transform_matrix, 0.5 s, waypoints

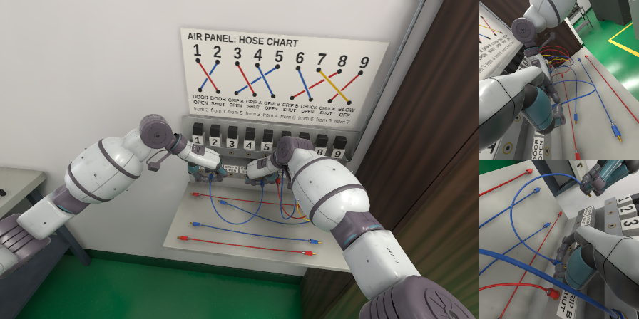R 874 94 105, 47 0 -88, -28 95 -16, 0, tips 26 45 134, 32 70 136, 8 55 78. L 719 226 171, 22 -2 -98, -49 86 -13, 0, tips 25 -45 133, 27 -72 136, 8 -56 78. Base. Camera 276 -102 708, 70 35 -63, 48 -88 4
right matrix: -0.834 -0.283 0.474 0.874 -0.324 0.946 -0.004 0.094 -0.448 -0.157 -0.880 0.105; gripper: 0.000; thumb: 0.026 0.045 0.134; index: 0.032 0.070 0.136; middle: 0.008 0.055 0.078
left matrix: -0.841 -0.495 0.218 0.719 -0.511 0.860 -0.021 0.226 -0.177 -0.129 -0.976 0.171; gripper: 0.000; thumb: 0.025 -0.045 0.133; index: 0.027 -0.072 0.136; middle: 0.008 -0.056 0.078
base: 0.000 0.000 0.000

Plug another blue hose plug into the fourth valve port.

right matrix: -0.836 -0.277 0.473 0.880 -0.318 0.948 -0.006 0.100 -0.447 -0.156 -0.881 0.113; thumb: 0.027 0.062 0.124; index: 0.030 0.055 0.126; middle: 0.009 0.056 0.078
left matrix: -0.841 -0.495 0.218 0.720 -0.511 0.859 -0.022 0.227 -0.176 -0.129 -0.976 0.171; thumb: 0.024 -0.049 0.132; index: 0.028 -0.066 0.133; middle: 0.008 -0.056 0.079
